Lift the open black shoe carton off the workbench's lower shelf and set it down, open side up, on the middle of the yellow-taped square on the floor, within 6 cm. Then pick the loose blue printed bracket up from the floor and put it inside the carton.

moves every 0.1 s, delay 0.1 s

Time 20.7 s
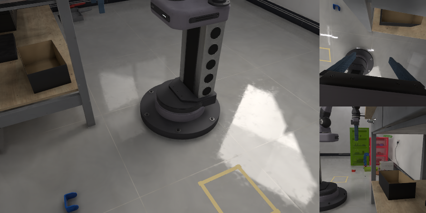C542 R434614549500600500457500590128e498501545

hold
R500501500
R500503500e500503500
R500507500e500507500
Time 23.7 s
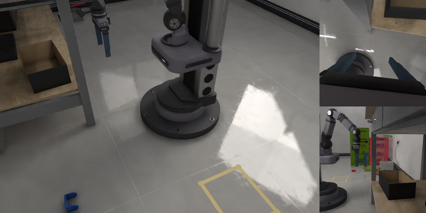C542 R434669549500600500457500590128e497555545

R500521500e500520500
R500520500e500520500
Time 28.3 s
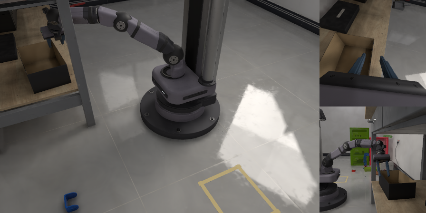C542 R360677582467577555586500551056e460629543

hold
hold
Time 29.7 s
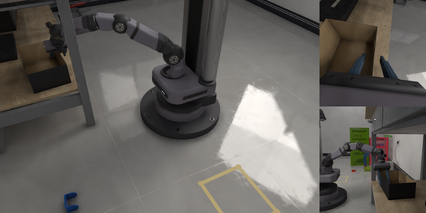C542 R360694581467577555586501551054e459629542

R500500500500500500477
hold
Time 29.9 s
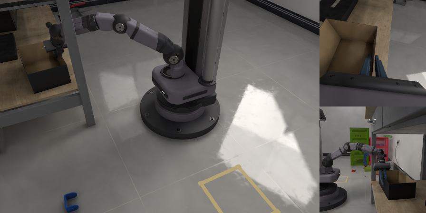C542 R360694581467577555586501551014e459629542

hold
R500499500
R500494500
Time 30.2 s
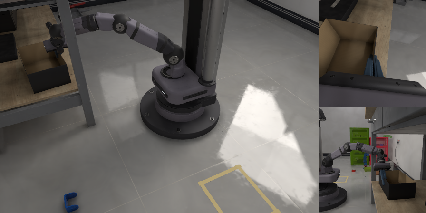C542 R360694581467577555586500551002e459630542

R500487499
R500480499
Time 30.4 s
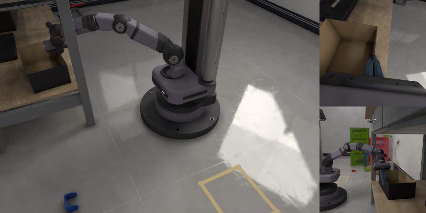C542 R360693581467577555586500551002e459629542

R500478500
R500478500
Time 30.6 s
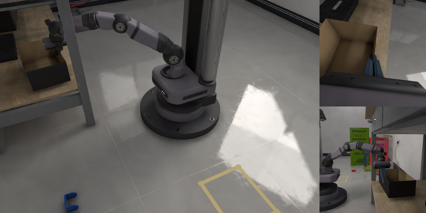C542 R360689580467577555586500551002e460629542

R499482500
R499489500
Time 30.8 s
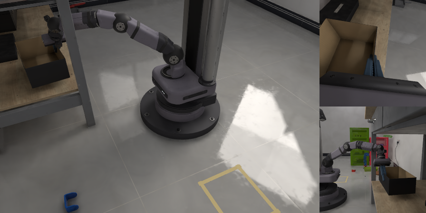C542 R360684581467577555586500551002e460628542

hold
hold
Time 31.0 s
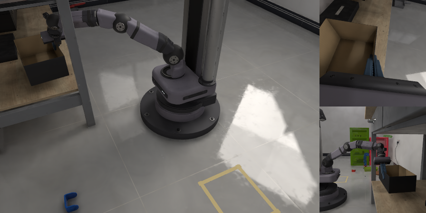C542 R360681580467577555586500551002e460629542

hold
R508500505500502500500
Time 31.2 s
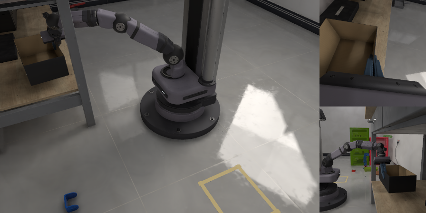C542 R360681581467577555586500551002e460629542

R517499511500504500500
R527498514499505500500
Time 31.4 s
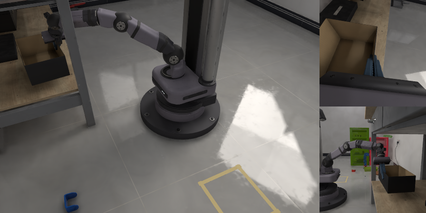C542 R362681582469577556587500549002e460628542

R537499514499507500500
R548499516500510500500
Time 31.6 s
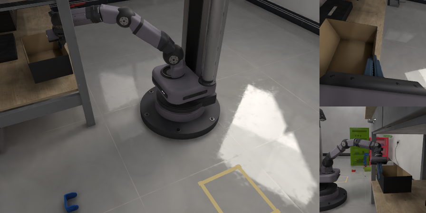C542 R369681585471577557589501545002e464623543

R557499517500512500500
R562499514499514499500
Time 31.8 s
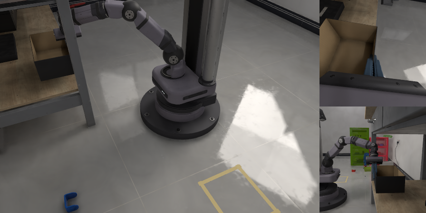C542 R380681589475576559592501538002e471616544

R563500510499515499500
R564502505500515499500
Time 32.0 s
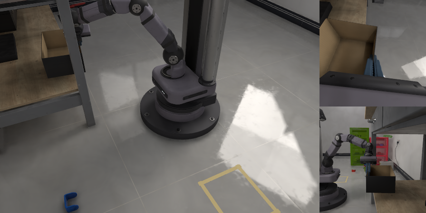C542 R394681591481577561596501528002e479609544

R565502501500515499500
R565501498499515499500
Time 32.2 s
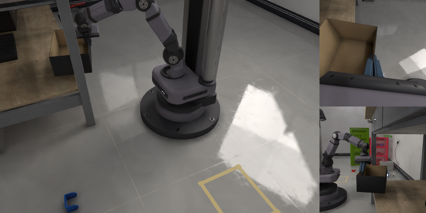C542 R408681592488576563598501518002e487604544

R565500495499515499500
R567499492500515499500
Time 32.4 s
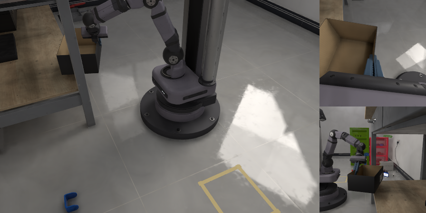C542 R422681592494577564600501507002e495601544

R568498489500514499500
R565500484499513499500
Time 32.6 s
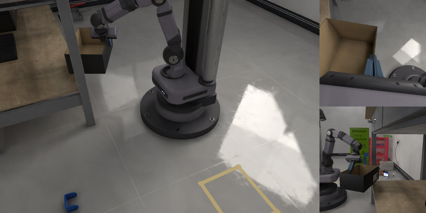C542 R436681590501576565600501497002e503598543

R562502479499512499500
R558504473499510499500
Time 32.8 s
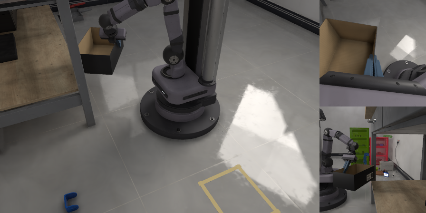C542 R450681586507577564599501488002e513597542

R554505467499508499500
R544506459
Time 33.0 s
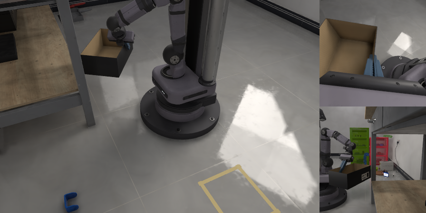C542 R463682580511577563598501482002e522596543

R535507453499499499500
R526508447499494499500
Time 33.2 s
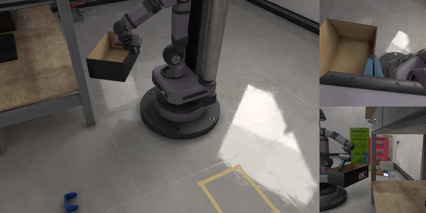C542 R471684571512577563598501480002e528596544

R520508442499490499500
R517508439499486499500
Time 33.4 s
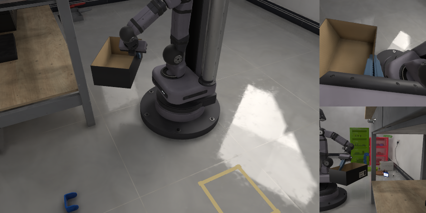C542 R476686559508576564599501486002e530597547

R517507438499483499500
R520507439499480499500
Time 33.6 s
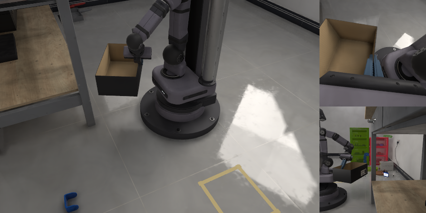C542 R480687546500576565600501498002e527597548

R522507443499479499500
R523507446499479499500
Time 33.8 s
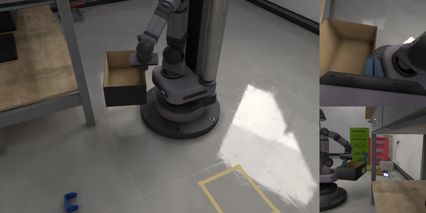C542 R484689533490576564599501514002e524596546

R524507448499479499500
R526507449499479499500
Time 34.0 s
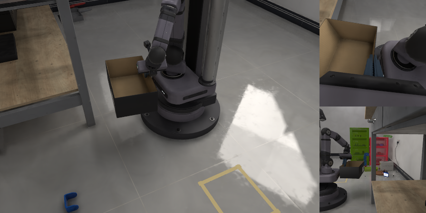C542 R489690522479576562595501530002e521596542

R529507449499479498500
R533508451499478498500
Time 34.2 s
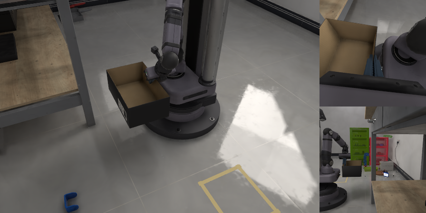C542 R494692512470576558589501545002e521596536

R536509452499478499500
R536508454500478500500
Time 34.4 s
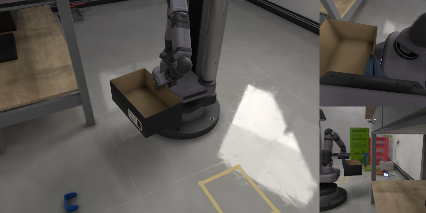C542 R502693501461576551580501559002e522597530

R534508455500478499500
R535509454500478499500
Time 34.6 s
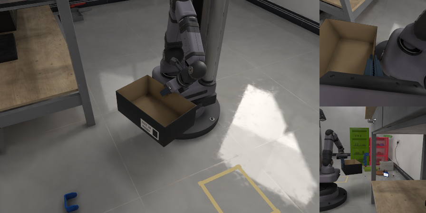C542 R509695492453576545570501572002e526599523

R536511453500478499500
R537513452500478499500
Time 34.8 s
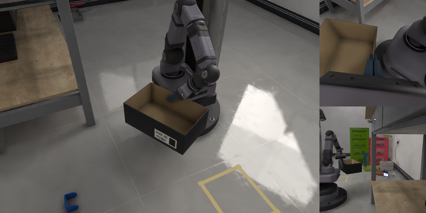C542 R516697482447576537557501582002e530601517

R538514452499478499500
R538516453499478500500
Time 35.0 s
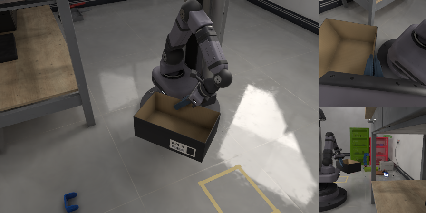C542 R524700472442576528543500590002e536604511

R538519455499477500500
R540521455500477499500
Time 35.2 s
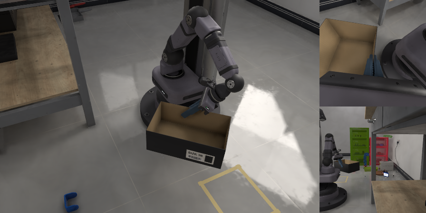C542 R532703462438576518528501596002e542609507

R542522455500477499500
R541525455500478500500
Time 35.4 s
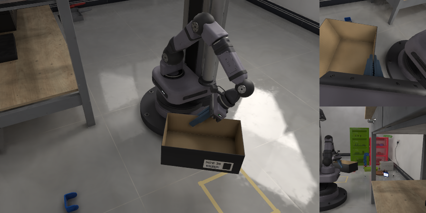C542 R540708452436576507512500599002e548613503

R540529456499478500500
R540534457499478499500
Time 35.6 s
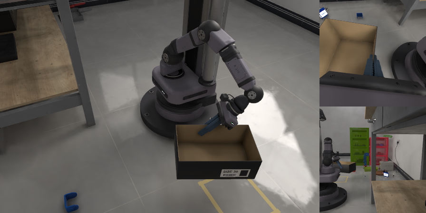C542 R548713443435576497496500600002e554620499

R539538459499479499500
R534543463500482499500
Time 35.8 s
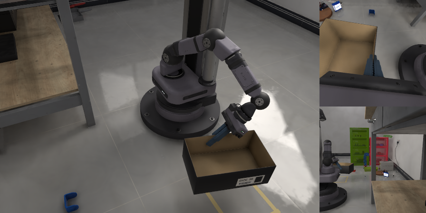C542 R557721434437576487480500598002e559627495

R528545468500485499500
R522544476499488499500
